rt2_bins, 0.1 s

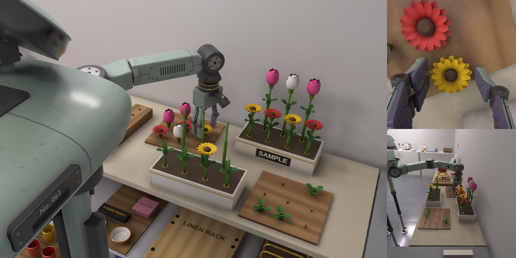R 824 -110 47, 0 0 -100, 90 -44 0, 63. Base. Camera -278 -447 799, 79 27 -55, 35 -94 4

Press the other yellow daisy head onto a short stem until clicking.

0 128 128 128 128 128 128 167 128 128 128
